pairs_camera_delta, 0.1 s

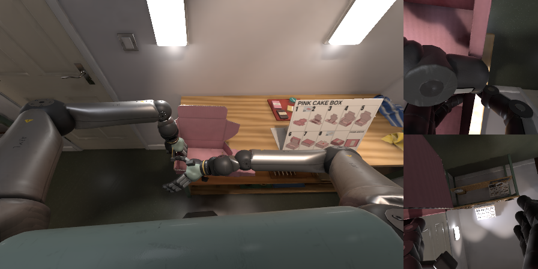R -125 168 596, -89 23 39, -11 74 -67, 126, tips 0 -74 144, 23 71 147, 0 70 147, -23 70 146. L -123 108 725, 6 59 81, -100 3 5, 9, tips 0 12 143, 23 -13 146, 0 -14 146, -23 -15 146. Base. Head -4 54. Camera 1502, 0 -59 -81

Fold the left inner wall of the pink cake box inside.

R: position x=-1 y=-5 z=-8 rotation rx=-0.9 ry=+0.0 rz=+0.1 grip=-1 thumb thumb_x=+0 thumb_y=-1 thumb_z=+0 index index_x=+0 index_y=+0 index_z=+0 middle middle_x=+0 middle_y=+0 middle_z=+0 ring ring_x=+0 ring_y=+0 ring_z=+0 | L: position x=-2 y=+0 z=-1 rotation rx=+0.0 ry=-0.1 rz=+0.0 grip=+4 thumb thumb_x=+0 thumb_y=+4 thumb_z=+0 index index_x=+0 index_y=-3 index_z=+0 middle middle_x=+0 middle_y=-3 middle_z=+0 ring ring_x=+0 ring_y=-3 ring_z=+0 | base forward=+0 left=+0 turn_left=+0.0
